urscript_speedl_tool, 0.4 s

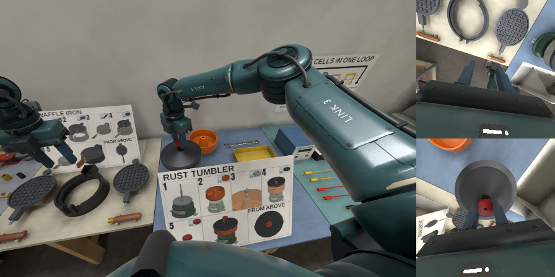R -112 393 429, 0 100 1, 79 1 -62, 31. L -419 327 279, 0 100 1, 96 0 27, 46. Base. Head -16 41. Camera 616, 0 66 76, 100 0 0

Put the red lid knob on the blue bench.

speedl(in_tool([0.000, 0.000, 0.000, 0.00, 0.00, -1.96]), a=5) # right
rq_move(255) # right
speedl(in_tool([0.000, 0.000, 0.000, 0.00, 0.00, 0.00]), a=5) # left
rq_move(147) # left
set_base([0.000, 0.000, 0.000])
set_head([0.00, 0.00])
